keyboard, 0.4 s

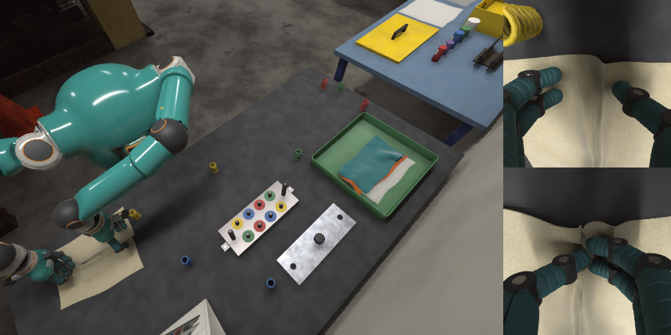R -625 762 97, -1 100 1, -61 -2 79, 0, tips 0 -5 142, 12 7 144, -12 8 145. L -471 750 199, -2 100 3, 47 3 -88, 47, tips 0 33 146, 12 -32 147, -12 -31 147. Base. Camera 777, -5 86 52, 100 5 0

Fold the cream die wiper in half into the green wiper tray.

L> f11
